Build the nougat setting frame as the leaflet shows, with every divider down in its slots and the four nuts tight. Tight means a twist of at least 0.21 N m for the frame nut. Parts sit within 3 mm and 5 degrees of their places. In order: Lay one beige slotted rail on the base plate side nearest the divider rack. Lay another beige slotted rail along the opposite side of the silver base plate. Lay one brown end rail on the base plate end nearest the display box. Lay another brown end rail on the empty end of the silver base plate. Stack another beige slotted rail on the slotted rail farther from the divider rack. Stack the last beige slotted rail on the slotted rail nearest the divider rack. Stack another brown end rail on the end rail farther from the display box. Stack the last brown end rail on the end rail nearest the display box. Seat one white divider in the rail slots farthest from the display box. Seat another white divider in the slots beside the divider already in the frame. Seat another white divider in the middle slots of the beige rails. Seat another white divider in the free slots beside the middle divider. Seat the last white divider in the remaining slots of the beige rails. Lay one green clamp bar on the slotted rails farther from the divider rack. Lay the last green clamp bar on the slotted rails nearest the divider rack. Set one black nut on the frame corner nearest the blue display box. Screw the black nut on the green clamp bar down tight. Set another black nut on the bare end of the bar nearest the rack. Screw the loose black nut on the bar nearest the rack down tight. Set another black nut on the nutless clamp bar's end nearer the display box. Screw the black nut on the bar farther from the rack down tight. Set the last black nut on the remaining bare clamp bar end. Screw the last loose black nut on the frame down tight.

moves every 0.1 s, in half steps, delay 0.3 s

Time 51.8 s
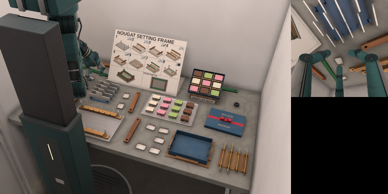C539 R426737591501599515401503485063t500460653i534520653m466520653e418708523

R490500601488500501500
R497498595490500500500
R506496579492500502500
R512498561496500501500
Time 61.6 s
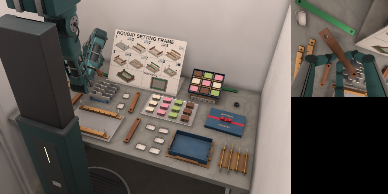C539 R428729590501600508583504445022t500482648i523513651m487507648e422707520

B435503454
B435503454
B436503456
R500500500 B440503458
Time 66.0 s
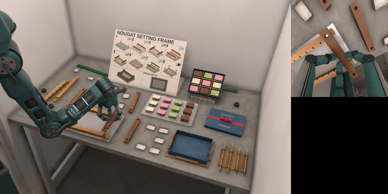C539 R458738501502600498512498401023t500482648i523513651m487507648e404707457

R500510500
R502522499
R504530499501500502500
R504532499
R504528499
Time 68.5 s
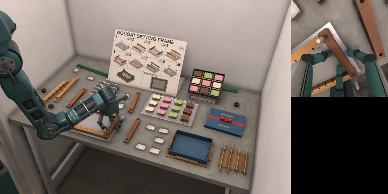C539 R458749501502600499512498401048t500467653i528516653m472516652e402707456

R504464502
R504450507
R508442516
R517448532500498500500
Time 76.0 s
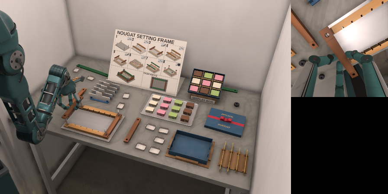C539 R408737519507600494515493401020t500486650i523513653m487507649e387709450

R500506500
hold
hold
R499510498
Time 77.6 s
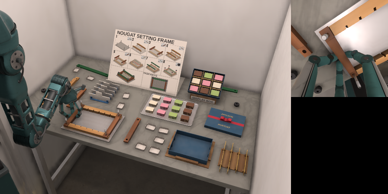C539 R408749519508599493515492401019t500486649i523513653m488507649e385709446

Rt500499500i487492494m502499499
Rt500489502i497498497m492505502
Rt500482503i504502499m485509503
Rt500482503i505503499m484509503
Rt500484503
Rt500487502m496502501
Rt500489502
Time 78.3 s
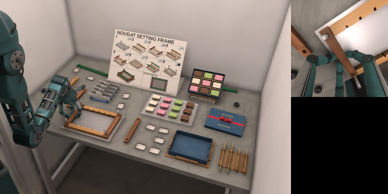C539 R408749519508599494515493401035t500477650i525515652m479512651e385709446

R500502500
R500490500t500493502i499500500
R499474503t500499501
R497452507t500505500
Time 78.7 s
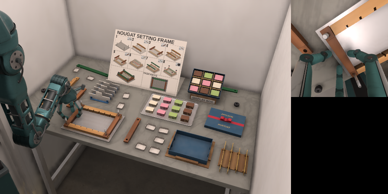C539 R408749519508599494515493401049t500467652i528516652m472516652e385709445

R493442512t500506499
R493442529500494500500t500505499
R493452546498486501500
R490466560498472504500
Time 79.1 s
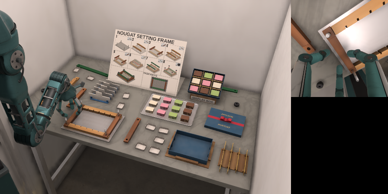C539 R407742520508599494515492401050t500464653i528516652m472516652e387709450

R485478571499460506500
R482486584500448507500
R480492596501442509500
R479494601501438509500
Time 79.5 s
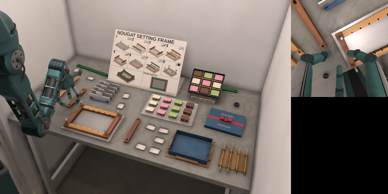C539 R405733531508600494530492405048t500468652i528516652m472516652e391707465

R479498601501438509500
R481500597503442508500
R481502590504448507500
R484506576503456505500
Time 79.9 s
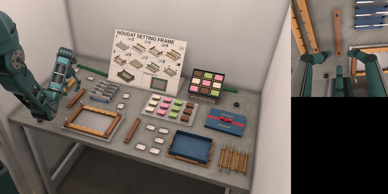C539 R400731551504600497568495427048t500468652i528516652m472516652e396700486

R488512564503466505500
R491518554504478502500
R493526546503486501500
R496528529
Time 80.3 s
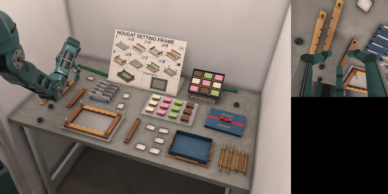C539 R396732570501600499590499456048t500468652i528516652m472516652e398689502

R497524514
R501514504
hold
hold
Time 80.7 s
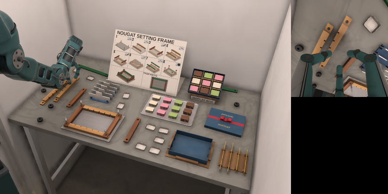C539 R395737578500600499594500465048t500468652i528516652m472516652e398684508

hold
R500504500t500497500i503502500m497502500
R500508500t500491500i508504500m492504500
R501508497t500486500i512507500m488507500
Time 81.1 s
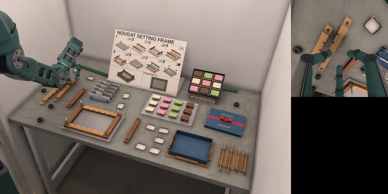C539 R395738578500600500594500465048t500468652i528516652m472516652e398684508

R501508497t500485500i513508500m487508500
R499510498
R499512498
R500526500
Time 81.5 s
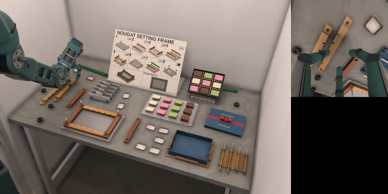C539 R395740578500600500593500464068t500457652i536521652m463521653e398684507

R500540500
R500536500
R500526500
R501520502
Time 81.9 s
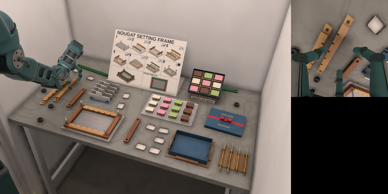C539 R395745578500600500593500464084t500450652i543525652m457525653e398684507

R500516500
R500508500
hold
hold
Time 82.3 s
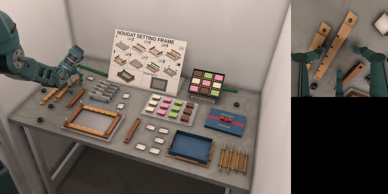C539 R395750578500600500593500464084t500450652i543525652m456525653e399684508

R500500500
Rt500503500i498499500m502499500
Rt500508500i493496500m507496500
Rt500512500i490494500m510494500
R500500500t500512500i490494500m510494500
Rt500512500i490494500m511494500
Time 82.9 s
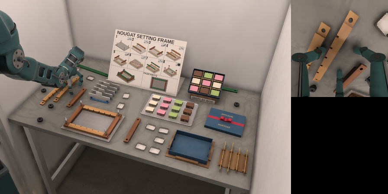C539 R395751578500600500593500464082t500451652i543525652m457525653e399684508

Rt500512500i490494500m511494500
Rt500512500i490494500m511494500
Rt500512500i490494500m511494500
Rt500506500i490494500m510494500
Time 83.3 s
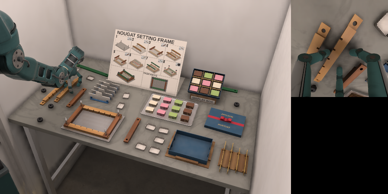C539 R395751578500600500593500464053t500466653i530518652m470518653e399684508

Rt500500499i496497500m505497500
Rt500499499i494497499m503498499
Rt500507498i496498498m504498498
Rt500512497i490494495m510494495
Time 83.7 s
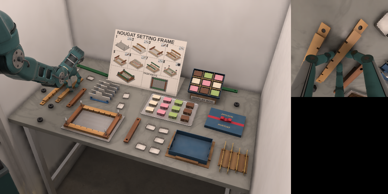C539 R395751578500600500593500464030t500476653i521512653m481511653e399684508

Rt500516494i486492492m515492492
hold
R500498500t500516493i490494495m511494494
R500486500i493496496m509494495
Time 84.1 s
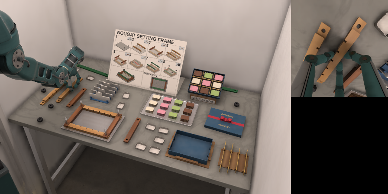C539 R395751578500600500593500464025t500476653i517510652m484509652e399684508

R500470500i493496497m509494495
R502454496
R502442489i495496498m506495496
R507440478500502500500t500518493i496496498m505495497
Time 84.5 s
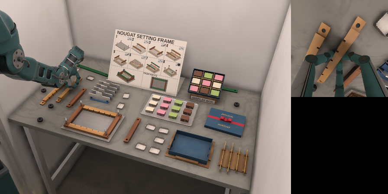C539 R395749578500600500593500464020t500474653i514508650m487507650e398684507

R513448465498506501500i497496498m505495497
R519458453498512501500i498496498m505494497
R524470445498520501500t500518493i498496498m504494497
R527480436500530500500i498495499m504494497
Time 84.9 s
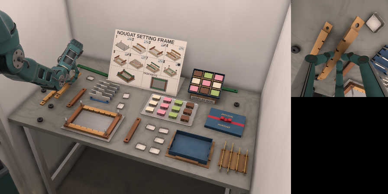C539 R396737575500600501593500463018t500475653i512507650m489507650e399688503

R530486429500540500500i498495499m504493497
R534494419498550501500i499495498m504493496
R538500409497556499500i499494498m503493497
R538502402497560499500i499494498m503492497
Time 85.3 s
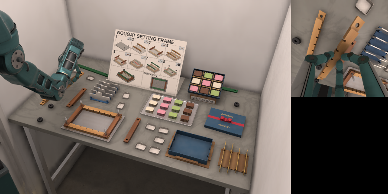C539 R401731562500600501585501447018t500475653i512507650m489506650e399697491

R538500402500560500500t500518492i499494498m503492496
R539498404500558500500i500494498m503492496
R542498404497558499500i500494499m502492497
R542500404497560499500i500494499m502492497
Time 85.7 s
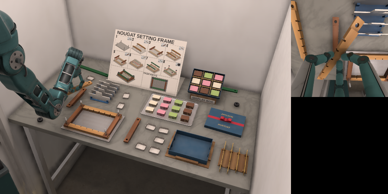C539 R409731543499600501556501417018t500475653i512507650m489507650e397705471

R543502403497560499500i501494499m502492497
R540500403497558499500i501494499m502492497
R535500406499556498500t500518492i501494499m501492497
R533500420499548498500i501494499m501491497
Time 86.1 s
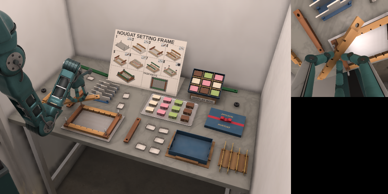C539 R418730522499600501514501401018t500475653i512507650m489507650e391709455

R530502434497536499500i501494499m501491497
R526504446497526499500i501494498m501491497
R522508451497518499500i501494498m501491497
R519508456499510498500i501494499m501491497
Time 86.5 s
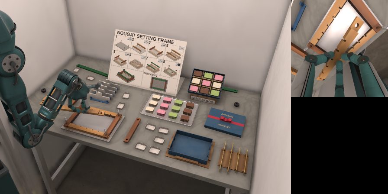C539 R426730503499600501476501403018t500475653i512507650m488507650e383709445

R515508461i501494499m501491497
R509510474i501494499m501491497
R505512489i500493499m502491497
R503510498497500499500i500493499m502491497
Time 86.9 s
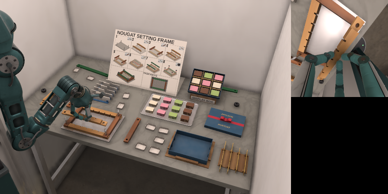C539 R430732493499600501465501407019t500475653i513507650m488507650e378708443

Ri500493498m502491497
Ri500493498m502491497
Ri500493498m502491497
Ri500493498m502491497
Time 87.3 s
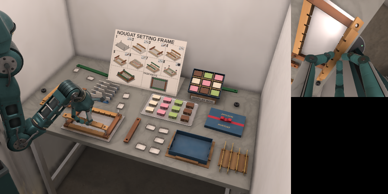C539 R431733490500600500465500406019t500475653i513508650m488507650e377708442

R503504501496500501500i500493498m502491497
R503502501492500503500i500493498m502491497
R503500501486498505500i500493498m502491497
R501500502480496506500i500493498m502491497
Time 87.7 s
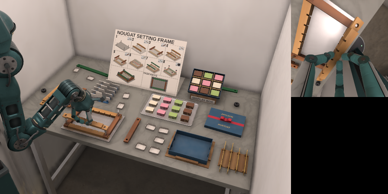C539 R431733490499600500465500406019t500475653i513508650m488507650e378708443

R502496503478496507500i500493498m502491497
R501496502480496509500i500493498m502491497
R501496502483498507500i499493498m502491497
R501496502489498502500i499493498m502491497
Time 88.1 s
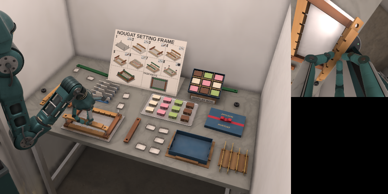C539 R431733490496599489466488407019t500476653i513508650m488507650e384709447

R500498500496500501500i499493498m502491497
R499500498498500501500i499493498m502491497
Ri499493498m502491497
Ri499493498m502491497
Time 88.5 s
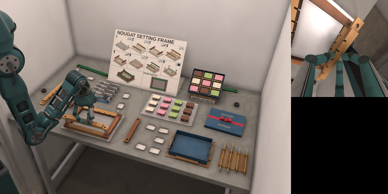C539 R431732490492597478469477408019t500476653i514508650m488507650e389709450

Ri499493498m502491497
R502496503501500502500i499493498m502491497
R504494502i499493498m502491497
Ri499493498m502491497
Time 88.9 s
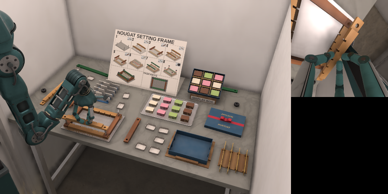C539 R431732490492597478469476408019t500476653i514508650m488507650e389709451

Ri499493498m502491497
Ri499493498m502491497
Ri499493498m502491497
Ri499493498m502491497
R498500501i499493498m502491497
R498502501498500501500i499493498m502491497
R498502501i499493498m502491497
R498502501i499493498m502491497
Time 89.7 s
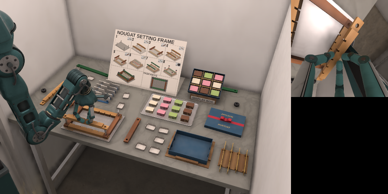C539 R432732490491597478469476408019t500476653i514508650m488507650e390709451

R500506500i499493498m502491497
R500510500i499493498m502491497
R499510498i499493498m502491497
R499508498i499493498m502491497
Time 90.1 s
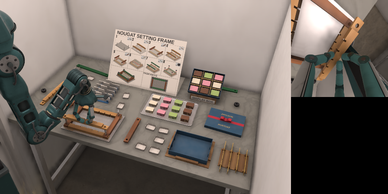C539 R431732490491597477469476408019t500476653i514508650m488507650e390709451

R500506500i499493498m502491497
Ri499493498m502491497
Ri499493499m502491497
Ri499493499m502491497
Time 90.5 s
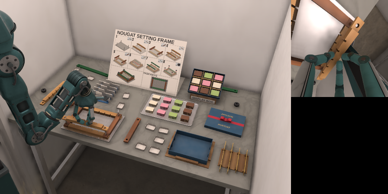C539 R431734490491597477469475408019t500476653i514508650m488507650e389709450

R500502500i499493498m502491497
R499512498i499493498m502491497
R498524497501502502500i499493498m502491497
R499530496499502503500i499493498m502491497
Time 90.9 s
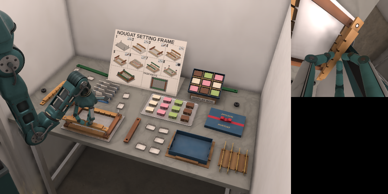C539 R431734490491597477469476408019t500476652i513508651m488507651e389709450

R499530496i499493498m502491497
R498524497t500515495i491495494m510494494
R498516497
R498510497
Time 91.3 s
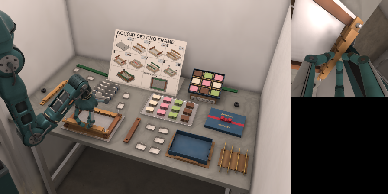C539 R431739490490597477469475408019t500476652i513508651m488507651e386709448

hold
hold
R500500500500500500500
hold
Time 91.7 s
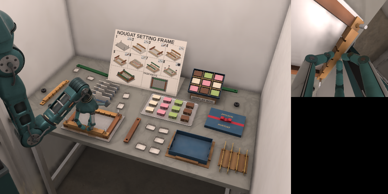C539 R431742490490597478468475408019t500475653i513507650m489507650e385709448

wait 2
Rt500514494i494496496m507496495
Rt500506498i497498498m503498498
Rt500499500i501500500m499500500
Rt500499500i501501500m499501500
Rt500498500i502501500m498501500
Rt500498500i503502500m497502500
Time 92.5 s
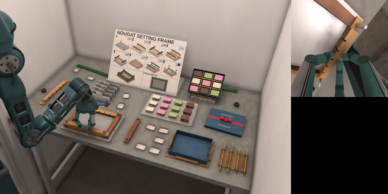C539 R431742490490597478468476408020t500474653i513508650m488507650e385709448

Rt500496500i505503501m495503501
Rt500493499i511506501m488507501
Rt500496499i510506502m488507502
Rt500499499i508505501
Rt500501500i505503501m495503501
